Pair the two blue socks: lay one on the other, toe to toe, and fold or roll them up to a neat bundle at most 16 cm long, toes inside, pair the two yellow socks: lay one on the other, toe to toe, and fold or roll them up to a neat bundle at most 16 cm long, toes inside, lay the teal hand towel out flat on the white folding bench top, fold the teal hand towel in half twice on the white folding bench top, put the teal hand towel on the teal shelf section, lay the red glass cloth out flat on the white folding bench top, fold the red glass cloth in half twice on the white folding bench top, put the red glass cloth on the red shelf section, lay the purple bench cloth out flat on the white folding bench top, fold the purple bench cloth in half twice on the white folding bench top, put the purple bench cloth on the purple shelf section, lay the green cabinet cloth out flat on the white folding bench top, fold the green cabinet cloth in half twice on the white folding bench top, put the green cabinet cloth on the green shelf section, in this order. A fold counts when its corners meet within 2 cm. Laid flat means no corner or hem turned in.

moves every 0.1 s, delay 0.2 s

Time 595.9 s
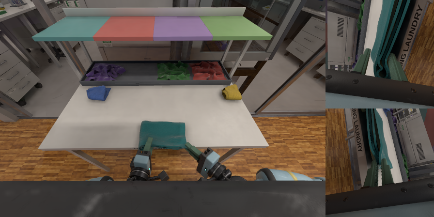C552 R526625297439524575501405531009e630583247 L488623300517531594499595469041e401612248 E500552

hold
hold
L500501500500500500494
L500502501500500500489
L499504501
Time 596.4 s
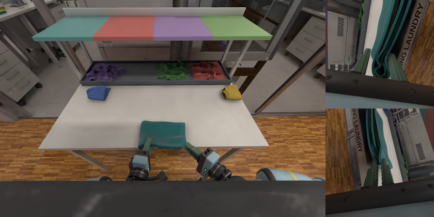C552 R526625297439524575501405531009e630583247 L487623300517531594499595469039e400612247 E500552

L499505501500500499494
L499505501e499499502
L500505501500500500491e500499503
L500504501e501499501
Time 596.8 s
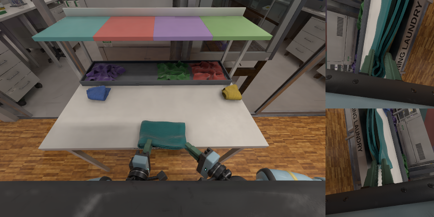C552 R526625297439524575501405531009e630583247 L487625300517531594500595469024e400612247 E500552

L500504500500500500492
L500504499500500500492
L500504498500500500495
L500503498500500500495
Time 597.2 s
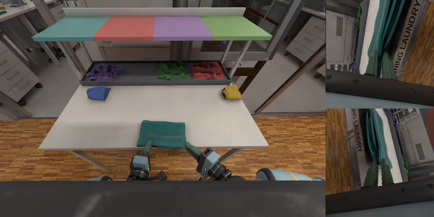C552 R526625297439524575501405530009e630583247 L487627300517530594500595469011e399611248 E500552

L500502499500500500495
hold
hold
hold
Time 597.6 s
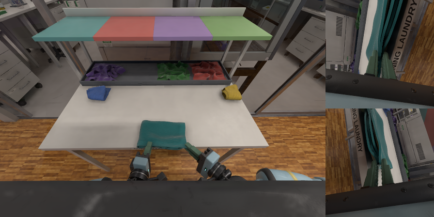C552 R526625297439524575501405531009e630583247 L487628300517530594500595469010e399612247 E500552

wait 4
R500497502499501500500 L499497502499499500500
R500494504498501500500 L500493504497500500500
R501489507496500500500 L500488506496500500500
R501486510495500499500 L499483508495500500500
R501482512494501499500 L500479511493500500500
R501481513492501499500 L500477513492499500500e505494519
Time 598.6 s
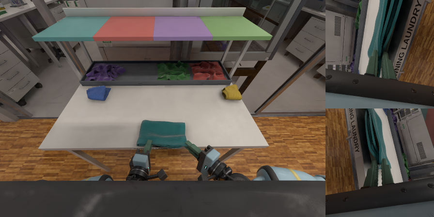C552 R526623299439526575501406534009e631581248 L487625301517533593500594466010e400611248 E500552

R501480514492501499500 L500477514492499500500
R501480515493500500500 L500477514492500500500
R500479516493500500500 L500477515492500500500
R500478517492500500500 L499477517492500500500
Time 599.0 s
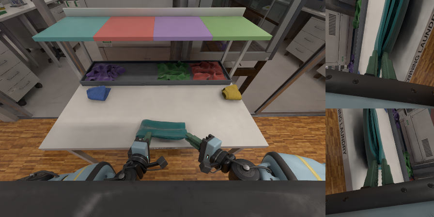C552 R526615304440534573500410543009e632575253 L487615307516543589500590457010e402609256 E500552

R501477520491500500500 L499477520492500499500
R501477523491500500500e499471517 L500477522492500500500
R501478524492500500500e498471517 L500478524492499500500
R501479524492500500500 L500478525492500500500
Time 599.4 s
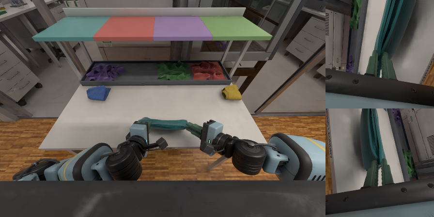C552 R526605312440542568500415553009e633565259 L487605314517553583500584446010e405605264 E500552

R500481522492500500500 L500481523492500500500
R500482521493500499500 L499482521493500500500
R500485519494500499500 L499485520494500500500
R500486519494500500500 L499486519494500500500
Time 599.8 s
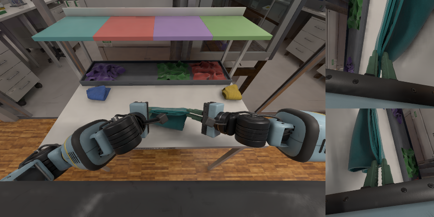C552 R526596322440550563501422563009e632554265 L487596324517562576500578437010e410599274 E500552

R501487519494500500500 L499487519494500500500
R501488519495501500500 L499487519495500500500
R500489517495501500500 L499489517495499500500
R501491514495500500500 L499491515496499500500
